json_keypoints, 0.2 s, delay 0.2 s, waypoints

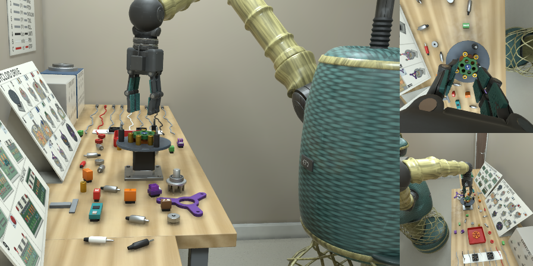R 589 -171 187, 1 0 -100, -86 50 -1, 45. Camera 668 894 375, -21 -95 -23, -98 20 5
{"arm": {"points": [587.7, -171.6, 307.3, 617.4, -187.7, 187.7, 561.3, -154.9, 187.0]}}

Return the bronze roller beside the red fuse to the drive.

{"arm": {"points": [649.0, -128.9, 312.7, 661.8, -146.8, 192.9, 639.4, -111.9, 192.5]}}
